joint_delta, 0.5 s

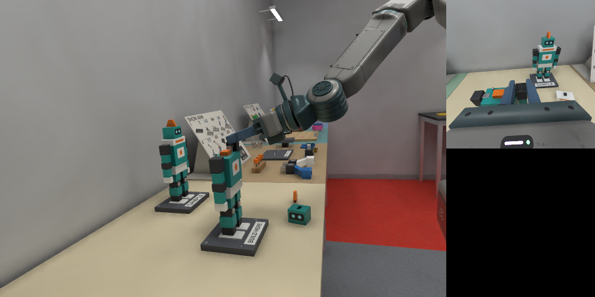R joints 77 52 69 140 -6 -42 -49, 572 -75 228, 94 14 -31, 15 -99 0, 23. Torso joints 466. Base. Camera 262 520 321, 49 -85 -17, -87 -48 -9

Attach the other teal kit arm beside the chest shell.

R484524475499482481492490 B500500500
